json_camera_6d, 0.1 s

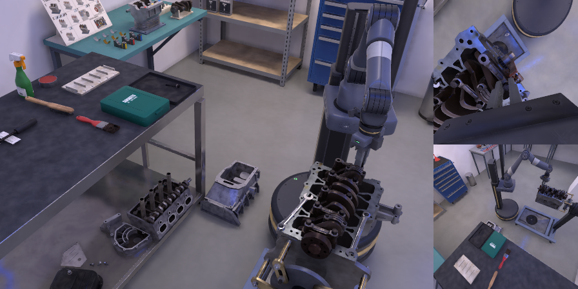R 460 56 1364, -2 80 60, 76 -37 53, 15. Base. Camera 1864, 2 -80 -60
{"arm": {"position": [0.460, 0.056, 1.364], "rotation": [-0.650, -0.464, 0.602, 0.760, -0.375, 0.531], "gripper": 0.015}, "base": [0.000, 0.000, 0.000]}

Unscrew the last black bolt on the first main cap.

{"arm": {"position": [0.461, 0.056, 1.363], "rotation": [-0.648, -0.465, 0.603, 0.761, -0.373, 0.531], "gripper": 0.028}, "base": [0.000, 0.000, 0.000]}
